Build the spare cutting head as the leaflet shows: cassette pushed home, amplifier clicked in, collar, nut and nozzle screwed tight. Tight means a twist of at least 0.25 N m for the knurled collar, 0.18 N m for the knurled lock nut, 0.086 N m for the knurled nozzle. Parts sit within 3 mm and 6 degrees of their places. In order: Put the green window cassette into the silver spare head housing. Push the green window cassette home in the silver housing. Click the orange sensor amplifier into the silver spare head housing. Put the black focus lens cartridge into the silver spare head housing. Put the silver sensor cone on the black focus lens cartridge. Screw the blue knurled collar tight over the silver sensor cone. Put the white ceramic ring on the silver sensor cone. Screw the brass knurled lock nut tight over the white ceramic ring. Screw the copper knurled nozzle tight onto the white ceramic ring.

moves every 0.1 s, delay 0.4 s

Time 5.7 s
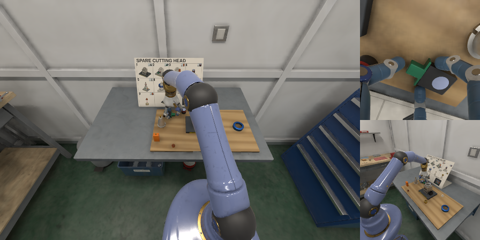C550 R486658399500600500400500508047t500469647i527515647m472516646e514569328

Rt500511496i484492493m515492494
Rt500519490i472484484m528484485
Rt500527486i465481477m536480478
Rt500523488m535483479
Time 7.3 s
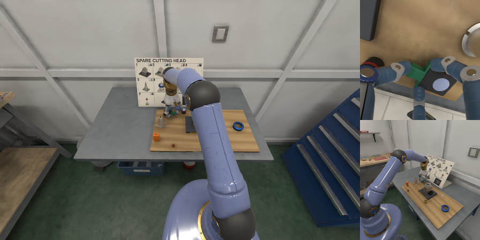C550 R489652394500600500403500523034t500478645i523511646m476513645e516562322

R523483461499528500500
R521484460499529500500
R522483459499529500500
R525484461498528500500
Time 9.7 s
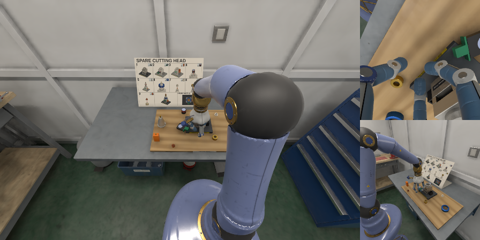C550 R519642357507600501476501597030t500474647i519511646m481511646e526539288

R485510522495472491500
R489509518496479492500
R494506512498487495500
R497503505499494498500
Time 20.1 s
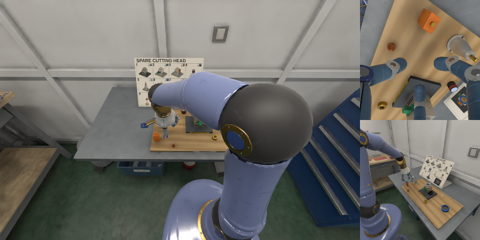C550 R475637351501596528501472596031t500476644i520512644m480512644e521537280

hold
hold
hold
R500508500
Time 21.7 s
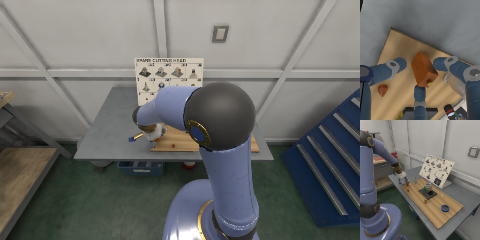C550 R468650350500595531500469595043t500470646i525515647m474515646e513541285

Rt500505500i495497500m504498500
Ri495497500m504498500
Rt500504500i499500499m499500500
Rt500505500m499500500
Ri500501499
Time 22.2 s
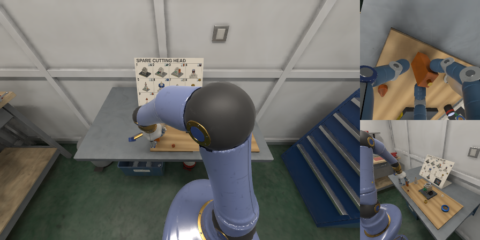C550 R468650350500595531500469595033t500476646i521512647m478513646e513540285

Rt500505500
Rt500505500m501500500
hold
Rt500505500
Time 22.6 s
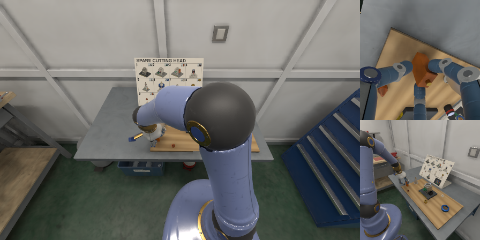C550 R468650350500595531500469595029t500482646i520511647m477513647e513540285

Rt500505500
hold
Rt500505500
Rt500505500
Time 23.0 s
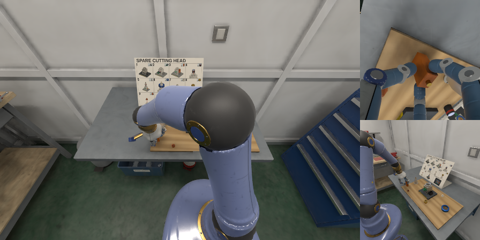C550 R468650350500595531500469595025t500487646i520511647m477513647e513540285

Rt500501500i499500500m502499500
Rt500506496i489494495m512494495
Rt500515489i477487486m524486486
Rt500523482i467481476m533481476
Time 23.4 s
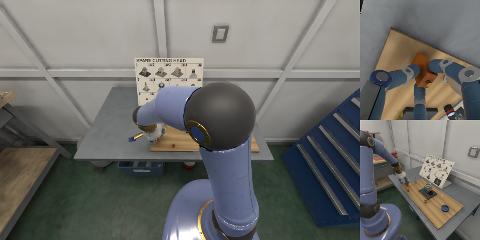C550 R468650350500595531500469595022t500492647i520511647m477513647e513540285

Rt500522484m532482478
Rt500520486i469484479m532483479
hold
Rm532484479
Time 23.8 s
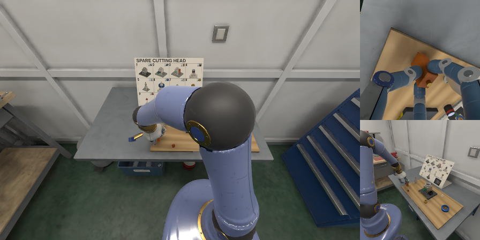C550 R468650350500595531500469595015t500496644i518509645m480510645e513540285

Ri469484478
hold
R500499500
R502493499
R506486499500498499500
R516486501499493499500
R527488502497488499500
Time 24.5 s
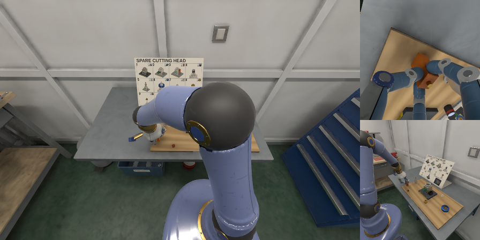C550 R468650350500595531500469595014t500497644i518509645m480510645e513540285

R541488502496482499500
R551487502496478498500
R554488502497476498500
R554489502497475498500
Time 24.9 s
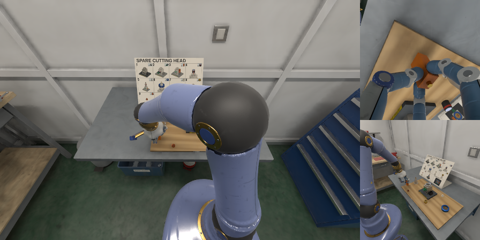C550 R473645350498595530493470595014t500497644i518509645m480510645e520538281

R555489503497475499500
R556488503497475499500t500518487i468485478m532485478
R557488502498475500500
R556489502499475500500
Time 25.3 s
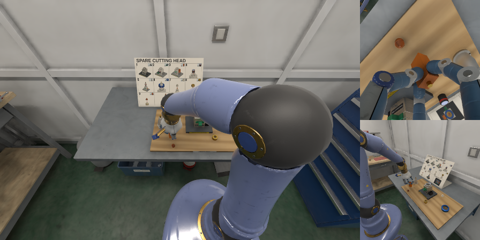C550 R494640351491597523462475589014t500497644i518509645m480510645e531535274

R554491503499475500500
R551492507499475501500
R543495516500475501500
R534498526501475501500
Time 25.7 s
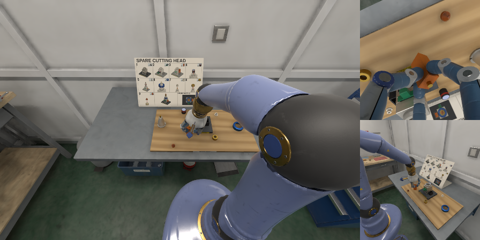C550 R518635352483597516432477570013t500497643i518509645m480510645e536535271

R523502538501475502500e498513552
R515506546501476503500t500517488i467487477m533486478
R507510547502478503500
R502511541503482503500
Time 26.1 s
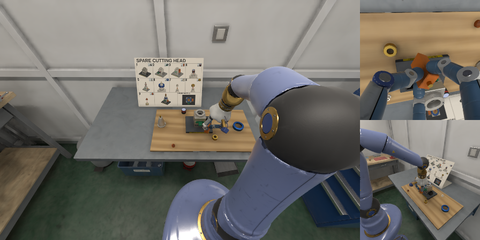C550 R539632358476597507410475536013t500498643i518508645m480510645e537537282

R494511526503488502500
R488510512502495501500
R490505503501499500500
Rt500516489m534486478
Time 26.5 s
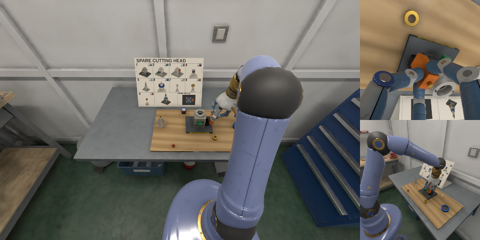C550 R543636377470595500405470504013t500498643i518508645m480510645e537546305

R499500500
hold
hold
hold
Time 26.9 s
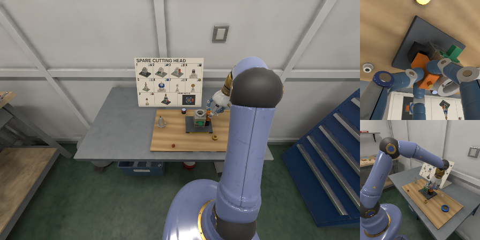C550 R540638380469595499405469500013t500498643i517508645m480510645e537548309

R500502499
R499504498500500501500
R499505498t500515490i466487476m534486477
R499505499
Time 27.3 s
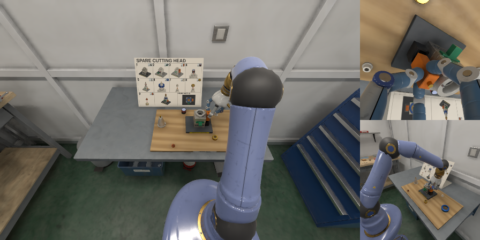C550 R540639380469595500405469500013t500498643i518508645m480510645e537548308

R499505500
R500506500
R500507500
R500508500
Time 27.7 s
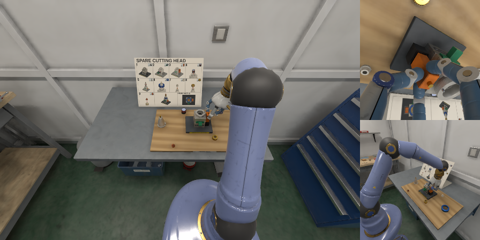C550 R539641380468595500405468500013t500498643i517508645m480510645e537548309

R501509500
R501508500
R500506500t500514491m535486476
R500505500
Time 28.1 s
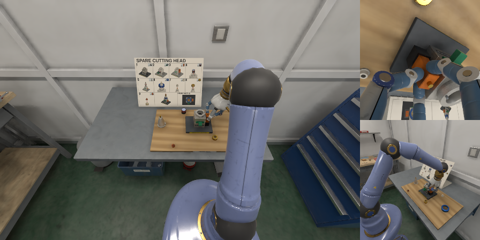C550 R539644380468595500405468500013t500498643i517508645m480510645e537549310

R500504500500501500500
R500503500
R500503500
Rt500514492i465488476
